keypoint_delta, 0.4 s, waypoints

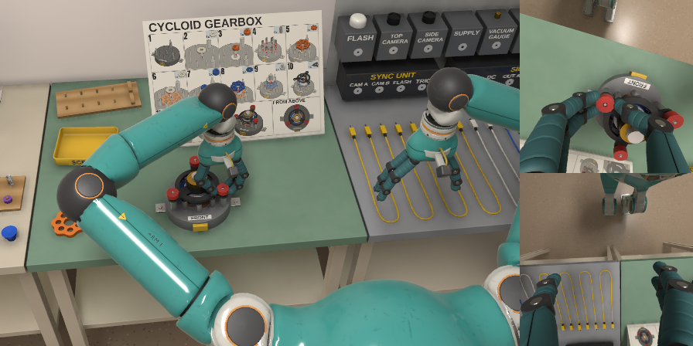R 332 875 815, 0 100 0, -99 0 -13, 126, tips 0 -75 146, 12 74 147, -12 74 147. L -43 992 910, 3 100 2, -94 3 -34, 18, tips 0 18 146, 12 -17 147, -12 -16 147. Base. Camera 1081, 3 72 69, 100 -4 0

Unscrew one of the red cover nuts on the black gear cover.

L499499504496500527508500461t500503500i500496500m500496500 B500500500
